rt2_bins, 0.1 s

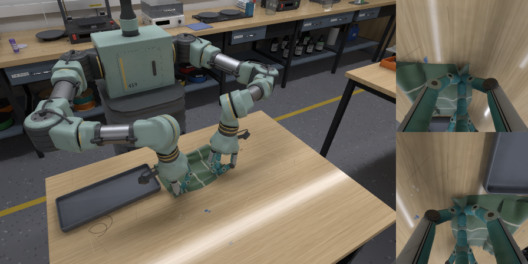R 533 -42 17, -1 18 -98, -91 41 8, 6, tips 0 -11 147, 10 7 147, -9 5 147. L 522 104 16, 2 -17 -99, 82 56 -8, 4, tips 0 9 147, 8 -6 147, -10 -6 147. Base. Camera 1013 -231 628, -70 37 -61, 47 88 0

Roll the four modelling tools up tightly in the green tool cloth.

0 128 128 128 128 128 128 255 128 129 128 126 128 128 129 127 128 128 128 128 128 128 128 255 128 127 128 127 128 128 129 129 128 128 128 128
